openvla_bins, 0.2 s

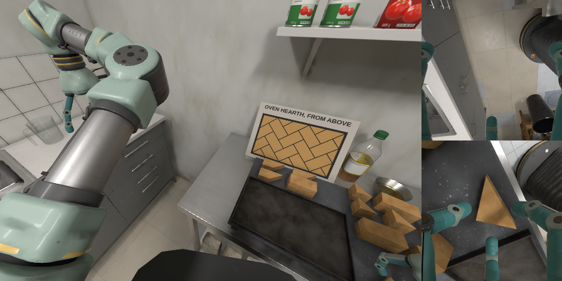R 476 365 373, 0 78 63, -100 2 -2, 57, tips 0 -37 147, 31 18 147, -31 18 147. L -364 -76 493, 0 78 62, 99 9 -11, 142, tips 0 82 147, 71 -41 147, -71 -41 147. Base. Camera 629, 0 -78 -63

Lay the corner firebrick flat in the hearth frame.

129 131 131 128 128 128 104 128 128 128 128 128 128 128 128 128 128 128 128 128 128 128 255 128 128 128 128 128 128 128 128 128 128 128 128
